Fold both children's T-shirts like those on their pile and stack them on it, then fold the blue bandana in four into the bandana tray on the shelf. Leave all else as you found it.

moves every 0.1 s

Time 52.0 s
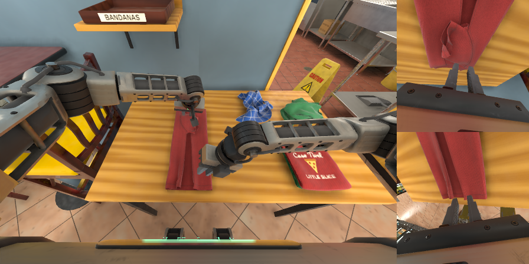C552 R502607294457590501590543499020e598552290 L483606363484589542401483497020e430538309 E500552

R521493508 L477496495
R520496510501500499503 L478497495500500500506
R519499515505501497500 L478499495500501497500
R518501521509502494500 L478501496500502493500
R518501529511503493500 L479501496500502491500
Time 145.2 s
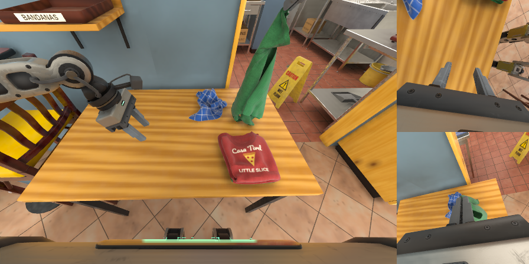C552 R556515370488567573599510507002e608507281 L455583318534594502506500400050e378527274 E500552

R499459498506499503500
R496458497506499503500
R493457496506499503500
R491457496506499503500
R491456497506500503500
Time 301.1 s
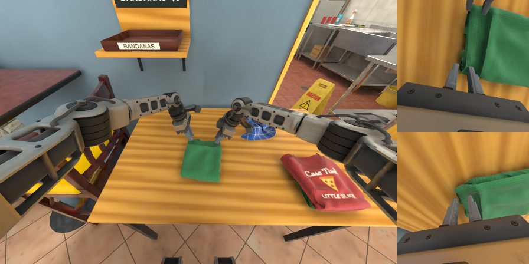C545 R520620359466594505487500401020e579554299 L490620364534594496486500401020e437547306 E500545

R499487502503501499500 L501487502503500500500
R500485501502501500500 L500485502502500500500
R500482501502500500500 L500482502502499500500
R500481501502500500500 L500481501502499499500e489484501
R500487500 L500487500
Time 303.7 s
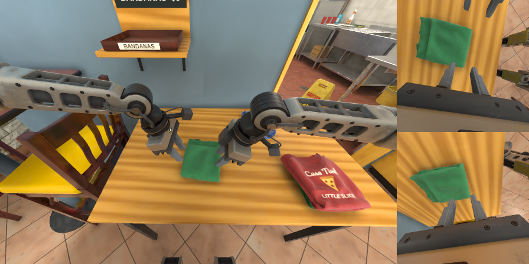C545 R514590312466593512485507401034e602540289 L483590317535594503488507401034e398518294 E500545

hold
hold
hold
B500500499
B500500494
B500500487
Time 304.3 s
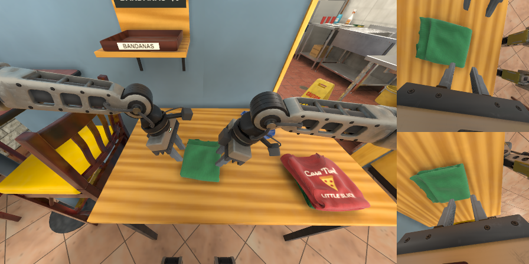C545 R514590312466594511485507401034e602540289 L483590317535594502488507401034e399518294 E500545

R500500500 B500500480
B500500474
L501500500 B500500468
B500500462
R501500500 B500500455
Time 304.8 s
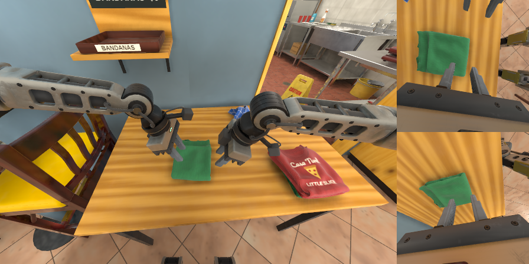C545 R514590312466594511485507401034e602540289 L484590317535594502488507401034e399518294 E500545

B500500449
B500500444
B500500440
B500500435
B500500431
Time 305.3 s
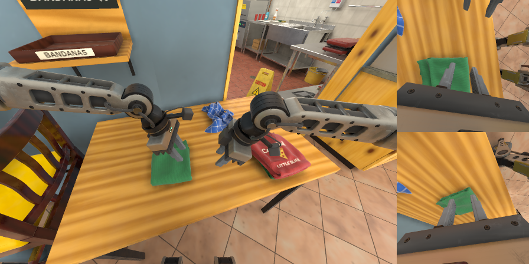C545 R514590312466594511485507401034e602540289 L484590317535594502488507401034e399518294 E500545

B500500427
B500500424
L501500500 B500500421
B500500419
R501500500 L500500500500501500500 B500500417
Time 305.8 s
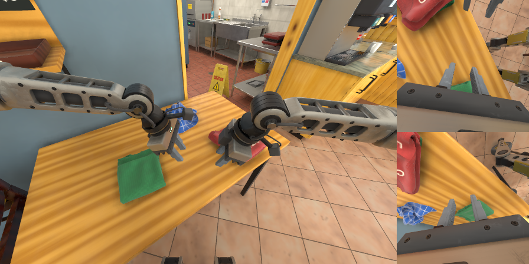C545 R514590312466593511485507401034e602540289 L484590317534594502488507401034e399518294 E500545

B500500416
B500500415
B500500415
B500500415
B500500417
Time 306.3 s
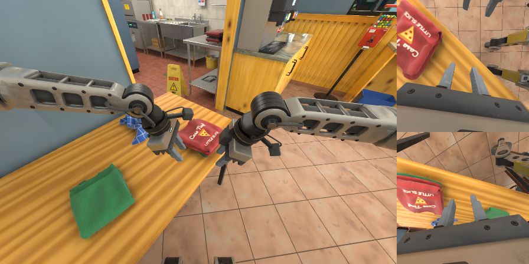C545 R514590312466593511485507401034e602540288 L484590317534594502487507401034e399518294 E500545

B500500418
B500500420
B500500422
B500500426
B500500429
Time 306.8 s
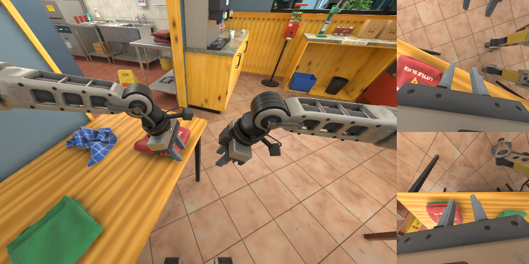C545 R514590312466593511485507401034e602540288 L484590317534594502487507401034e399518294 E500545

B500500433
B500500438
B500500443
R499500500 B500500447
B500500453
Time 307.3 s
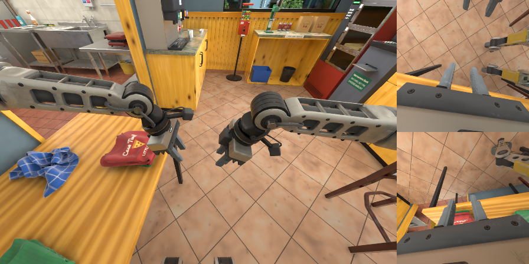C545 R514590312466593511485507401034e602540289 L484590317534594502487507401034e399518294 E500545

B500500459
B500500465
B500500471
L499500500 B500500478
R499500500 L499500500500499500500 B500500484
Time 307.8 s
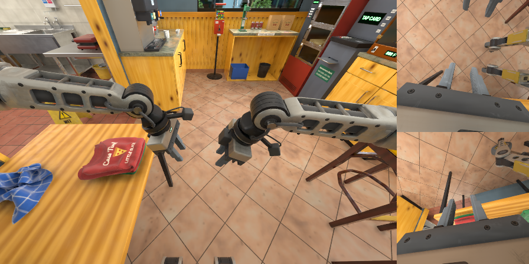C545 R514590312466593511485507401034e602540289 L484590317534594502487507401034e399518294 E500545

B500500491
B502500497
B510500500
B522500500
B535500500
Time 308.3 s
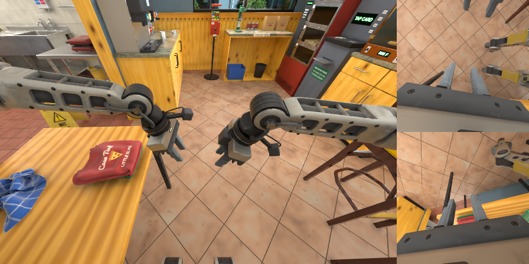C545 R514590312466593512485507401034e602540290 L484590317534594502488507401034e399518295 E500545

L500501502500500500500 B546500500
B554500500
B560500500
B563500500
B563500499
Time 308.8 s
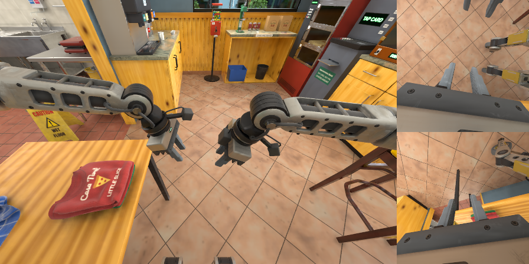C545 R514590312466594511485507401034e602540289 L484590317534594502488507401034e399518294 E500545

B561500499
B556500500
B548500500
B537500500
B525500500
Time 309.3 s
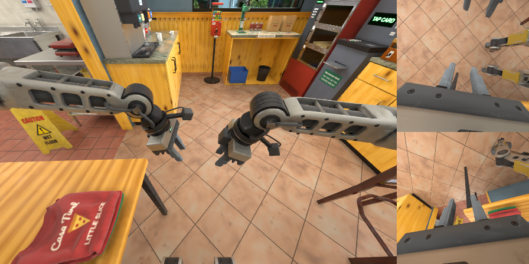C545 R514590312466594511485506401034e602540288 L484590317534594502488507401034e399518293 E500545

L500499498 B513500500
B503500502
B499500506
B499500513
B500500520
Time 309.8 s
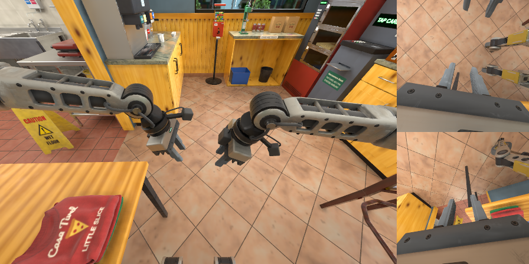C545 R513590312466593511485507401034e602540289 L484590317534594502488507401034e399518294 E500545

L499500501 B501500527
R499500500 L499500500 B501500533
B501500539
B500500544
B500500550
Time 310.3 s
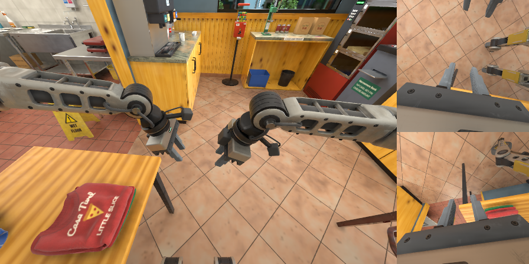C545 R513590312466594511485507401034e602540289 L483590317534594502488507401034e398518294 E500545

B500500556
B500500561
L499500500 B500500565
B500500569
R499500500500499500500 B500500573
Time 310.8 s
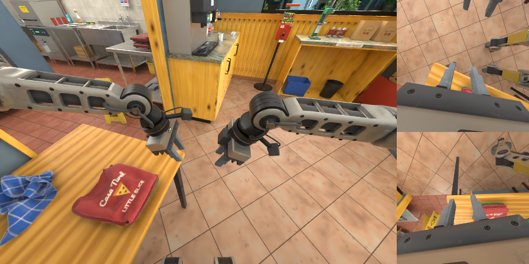C545 R513590312466594511485506401034e602540289 L483590317534594502488507401034e398518294 E500545

B500500576
B500500578
B500500581
B500500583
B500500584
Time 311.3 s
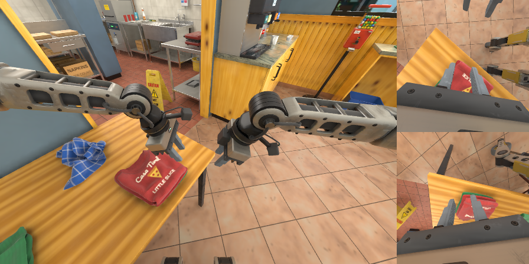C545 R513590312466594511486506401034e602540289 L483590317534594502488507401034e398518294 E500545

B500500585
B500500585
B500500585
B500500584
B500500583
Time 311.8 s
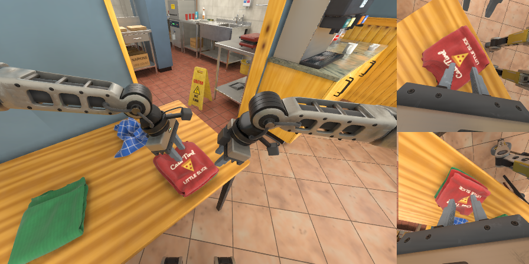C545 R513590312466594511486506401034e602540289 L483590317535594502488507401034e398518294 E500545

B500500581
B500500578
B500500575
B500500572
B500500569
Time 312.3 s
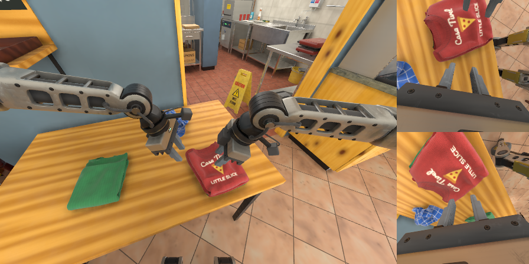C545 R513590312466594511486506401034e602540289 L483590317535594502488507401034e398518294 E500545

B500500565
B500500560
B500500554
R501500500 B500500549
B500500544
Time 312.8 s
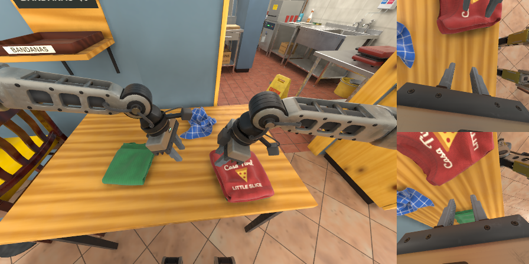C545 R513590312466594511486506401034e602540289 L483590317535594502488507401034e398518294 E500545

B500500538
L501500500 B500500531
B500500525
B500500519
B500500512
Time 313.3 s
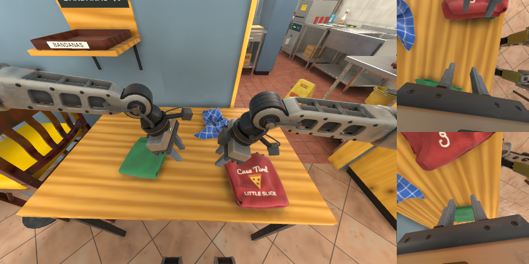C545 R513590312466594511486506401034e602540289 L483590317534594502488507401034e399518294 E500545

R501500499501501500500 B500500505
hold
R501500500500500500500
hold
hold
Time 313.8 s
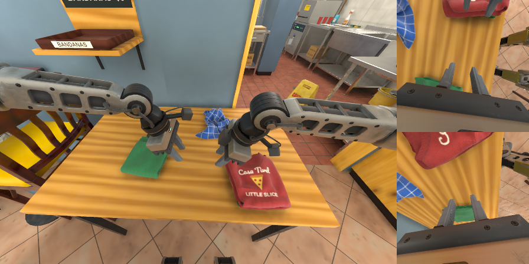C545 R514590312467594512485507401034e602540289 L483590317534594502488507401034e399518294 E500545

R488502502 L488502502
R475504504 L476503505
R465506505500501500500 L467506506500501500500
R461507505 L463507507
R458509505500501500500 L460509507500501500500
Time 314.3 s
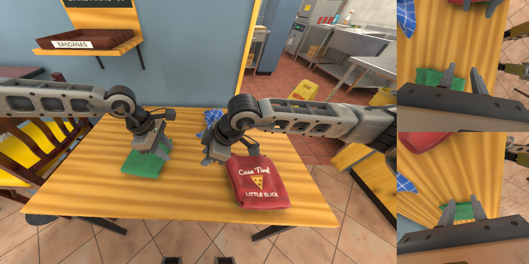C545 R500593314467594512485507401034e590543297 L471592319534594502487507401034e390521287 E500545

R455511506 L458511507
R454513504500501500500 L457514505499501500500
R454515501 L457516504e482507477
R455516501 L456518503500501500500e485506478
R456517502500501500500 L456519501
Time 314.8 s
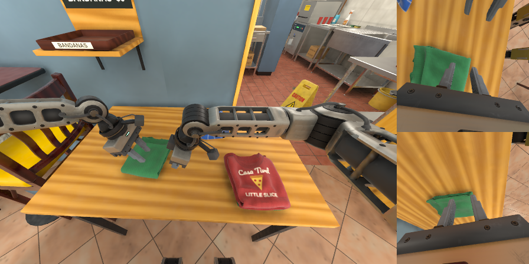C545 R476600316467594512483507402034e566548305 L447600322535594501485506401034e379526274 E500545

R459520502 L458520500
R462521501 L460521500
R466523500 L464522500
R469522500 L468522500
R474520500 L474520500
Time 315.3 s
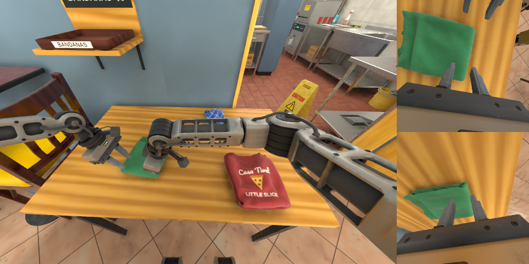C545 R455612316468594512482506402034e545554304 L427612322535594501485507401034e374530265 E500545

R480516500 L480517500
R489509500 L488510501
hold
R500501500
hold
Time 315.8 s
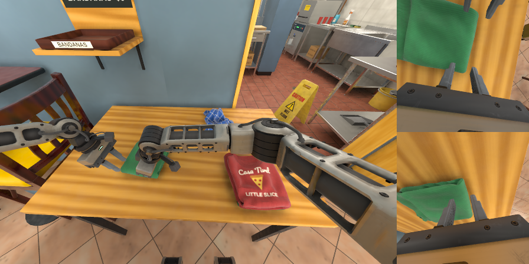C545 R450616316467594512482506402034e539556302 L421616322535594501485507401034e373532264 E500545

hold
hold
R501506500500500500505 L501506500500500500504
R501512501500500500504 L501512500
R501516501 L500516501
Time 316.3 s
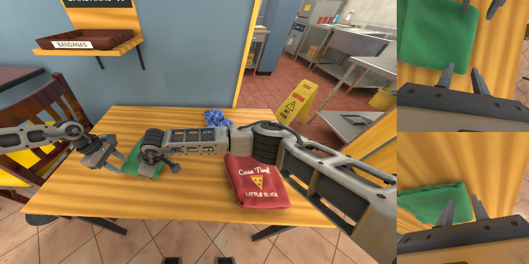C545 R450620317467594512482506402038e539558302 L421620322535594501485507401038e374533264 E500545

R500516501 L499517501
R500516501 L500516500
R500514501 L501514500
R500512500500500500505 L500511500500500500505e503501506
R500510500 L500509500
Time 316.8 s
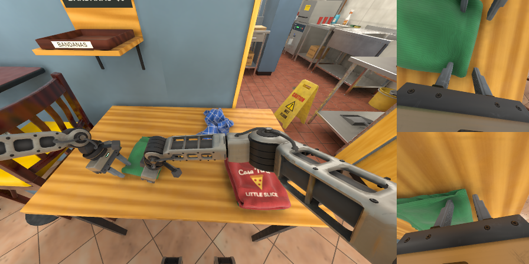C545 R450627317467594512483506402043e538561300 L421627322535594501485506401043e375535268 E500545

R501507500500500500497 L500506500500500500497
R501505501 L500505499500500500500
R501504500500500500500 L499503500
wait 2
R500503500
hold
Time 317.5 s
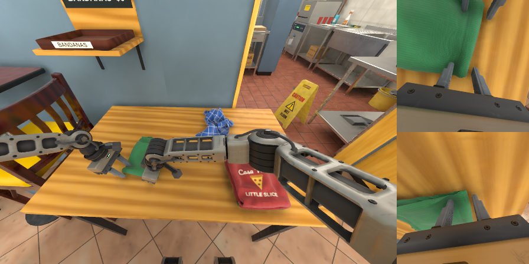C545 R450628317467594513483507402040e538562299 L421628323535594501485507401040e376536269 E500545

hold
R501503501499500500495 L500501500499500500495
R501503502499500500490 L500501501499500500490
hold
R501503501499500500492 L500502501500500501492
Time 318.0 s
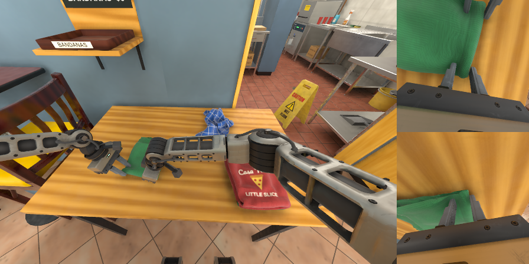C545 R450628318467593513483507402023e538562300 L421628323535594501485507401023e376536269 E500545

R501503502 L500502502
R501504502500500499495 L500502502499500500496
R501503502 L500501502
R502503503499501499493 L500502502500500500494
R502503503499501500500
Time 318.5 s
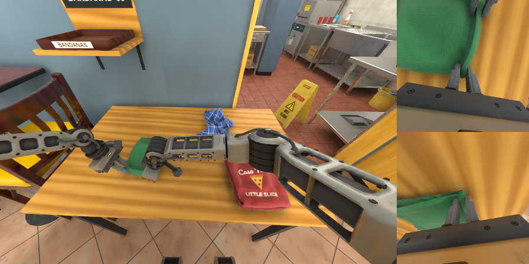C545 R450628319467594512483507402014e538562300 L421628324535594502485507401014e376536270 E500545

R502504503500500500495 L500502502499500500495
R501504503 L500502503
R501504504500500499497 L500502503500500500496
R502504504
L500501502
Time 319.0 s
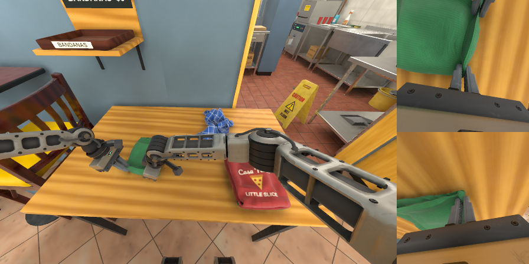C545 R450628320467593512483507402006e538562300 L422628325535594501485507401007e377536271 E500545

R502504503 L500502503
hold
R501504503500501500490 L499502502
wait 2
R502504502500500499500
hold
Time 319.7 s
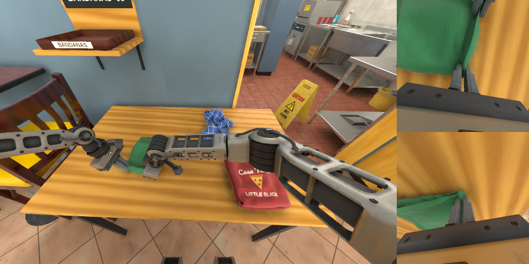C545 R450628320466593512483507402005e538562300 L422628326535594501485507401007e377536271 E500545

hold
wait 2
R502498502 L499496501
R502493502 L500490501
R501488502499500500500 L500485502499500501500
R500483501499500500500 L500482502
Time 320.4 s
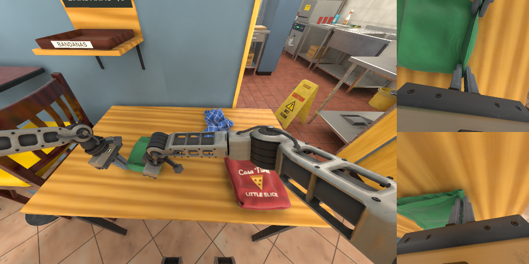C545 R451625320467594512483506402005e539560300 L422624326535594501485506401007e377535270 E500545

R500479502 L500480502
R500477503499500500500 L500478502499501500500
R501475503 L501475502
R501473505498500500500 L501472504499500500500
R501470506 L500470506498500500500
